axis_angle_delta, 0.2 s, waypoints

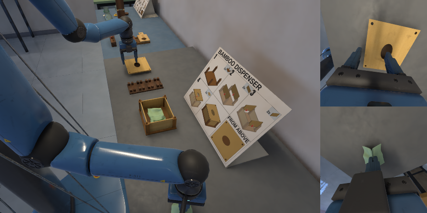R 400 -372 52, 0 0 -100, 89 -45 1, 2. L 448 496 56, 0 0 -100, 100 -6 0, 68. Base. Camera 262 -542 657, 25 68 -69, 94 -35 0

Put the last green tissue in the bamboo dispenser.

right position: 0.4 2.6 4.1; rotation: 0.05 0.02 -1.00 7.0; gripper: 0.0
left position: 0.0 0.0 0.0
base: 0.0 0.0 0.0
